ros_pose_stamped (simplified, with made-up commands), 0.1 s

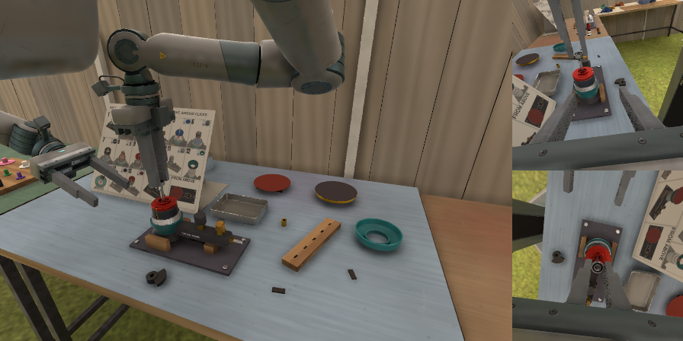R 306 34 169, 0 0 -100, 100 9 0, 21. L 271 158 130, 0 -92 -40, -100 0 1, 78. Base. Camera -105 -379 431, 83 36 -42, 39 -92 -2
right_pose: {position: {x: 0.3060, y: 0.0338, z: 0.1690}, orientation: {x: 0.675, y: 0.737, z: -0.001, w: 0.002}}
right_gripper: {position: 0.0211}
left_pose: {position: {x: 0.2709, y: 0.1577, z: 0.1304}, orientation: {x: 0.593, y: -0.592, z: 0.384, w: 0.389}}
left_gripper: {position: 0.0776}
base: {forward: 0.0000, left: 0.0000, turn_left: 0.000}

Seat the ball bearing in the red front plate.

right_pose: {position: {x: 0.3064, y: 0.0341, z: 0.1663}, orientation: {x: 0.675, y: 0.737, z: 0.000, w: 0.002}}
right_gripper: {position: 0.0153}
